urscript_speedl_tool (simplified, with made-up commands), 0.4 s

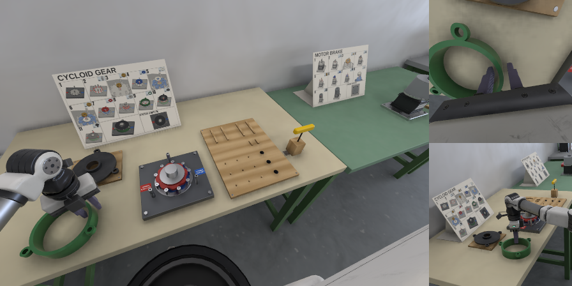R -377 517 222, 0 100 0, 75 0 66, 29. Base. Camera 535, 0 72 70, 100 0 0

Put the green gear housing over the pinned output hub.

speedl(in_tool([0.000, 0.000, 0.000, 0.00, 0.00, 0.00]), a=5)
rq_move(254)
set_base([0.000, 0.000, 0.000])
